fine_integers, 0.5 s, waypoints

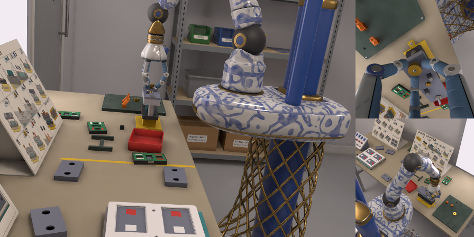R 353 -140 123, 0 0 -100, -40 92 0, 30, tips 0 -23 147, 20 11 147, -20 12 146. Base. Camera 570 1261 426, -22 -93 -29, -97 20 12
35347,-13993,12334,6340,-30761,-47,3031,0,-2296,14658,2030,1142,14662,-2001,1177,14620,0,0,0

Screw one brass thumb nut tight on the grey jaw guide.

35318,-14005,12310,20170,-24026,-22,2191,0,-1774,14657,1680,992,14662,-1751,1027,14620,2,0,0
